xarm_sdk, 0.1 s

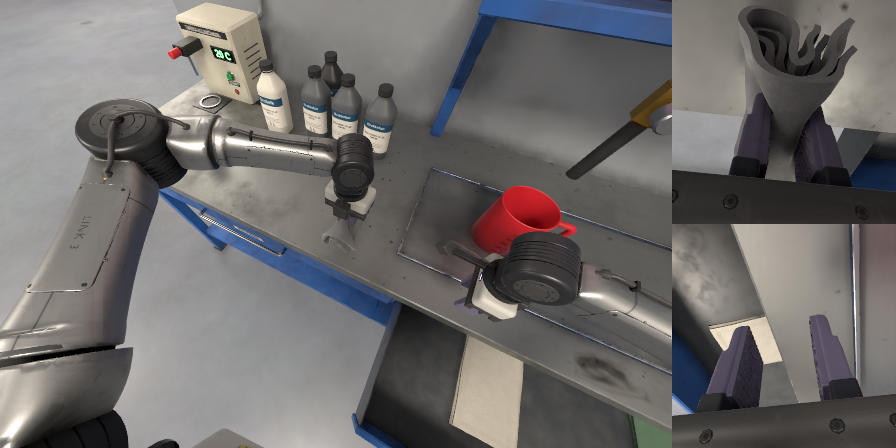R 410 -195 980, 0 2 -100, 98 -20 0, 38. L 507 91 984, 0 0 -100, -16 -99 0, 20. Base. Head 20 59. Camera 223 23 1439, 48 17 -86, 33 -94 0
right.set_servo_cartesian([410.0, -195.4, 979.7, -179.8, -1.4, 78.6])
right.set_gripper_position(341)
left.set_servo_cartesian([507.0, 91.4, 983.8, 179.8, 0.0, -9.4])
left.set_gripper_position(182)
base.move(0.0, 0.0, 0.0)
head.move(19.6, 59.5)

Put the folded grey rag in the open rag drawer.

right.set_servo_cartesian([410.0, -195.4, 979.6, -179.8, -1.4, 78.6])
left.set_servo_cartesian([507.0, 91.4, 983.9, 179.8, 0.0, -9.3])
left.set_gripper_position(100)
base.move(0.0, 0.0, -0.8)
